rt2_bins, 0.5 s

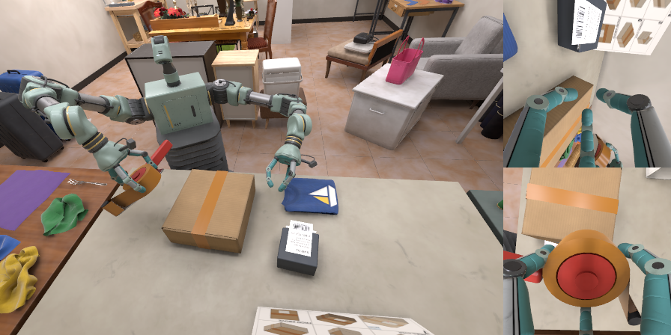R 551 -182 1049, 22 37 -90, 63 -76 -16, 100, tips 0 -59 147, 52 27 147, -51 26 146. L 682 241 964, 62 -63 -47, 74 26 62, 32, tips 0 24 146, 21 -12 146, -21 -12 147. Base. Camera 1132 22 1561, -68 20 -71, 34 94 -7

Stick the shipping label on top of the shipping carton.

0 135 99 112 93 143 149 103 128 128 128 128 128 128 128 128 128 138 143 117 163 76 114 197 128 128 128 128 128 128 128 128 128 128 128 128
